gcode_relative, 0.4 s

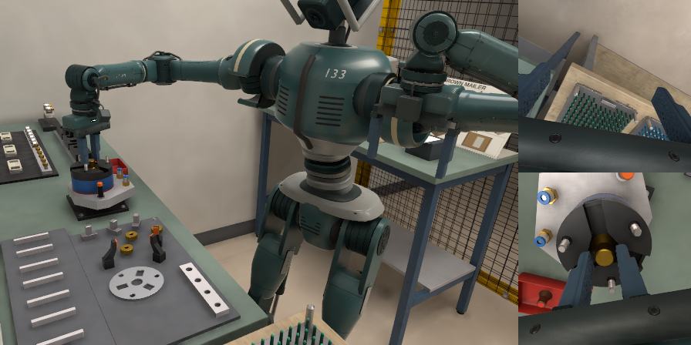R 416 -463 129, 0 0 -100, 97 24 0, 26. L 253 291 302, 0 0 -100, 0 100 0, 110. Base. Camera 934 519 536, -72 -58 -38, -64 76 6

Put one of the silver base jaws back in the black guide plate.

T1 G91 G1 X8.5 Y27.9 Z25.8
